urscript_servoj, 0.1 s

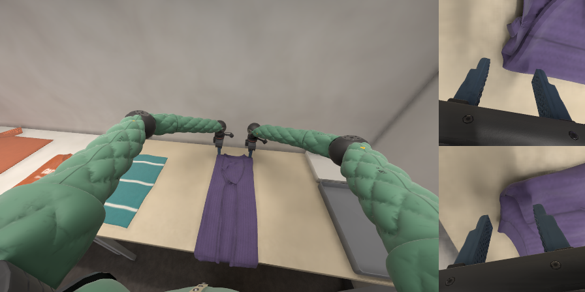R joints 76 20 -101 60 -94 69 -48, 953 -108 71, -1 0 -100, -100 0 1, 51. L joints 81 19 -112 60 95 -64 -49, 954 116 71, -2 -1 -100, -100 1 2, 52. Torso joints 855. Base. Camera 154 11 822, 74 10 -66, 13 -99 0
servoj([1.3224, 0.3517, -1.7704, 1.0554, -1.6413, 1.2116, -0.8293]) # right
rq_move(136) # right
servoj([1.4100, 0.3376, -1.9544, 1.0553, 1.6620, -1.1152, -0.8586]) # left
rq_move(133) # left
set_torso([0.855])
set_base([0.000, 0.000, 0.0000])

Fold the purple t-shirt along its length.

servoj([1.3023, 0.3349, -1.7711, 1.0175, -1.6366, 1.2075, -0.8538]) # right
servoj([1.3854, 0.3204, -1.9495, 1.0145, 1.6627, -1.1212, -0.8788]) # left
set_base([0.000, 0.000, -0.0001])
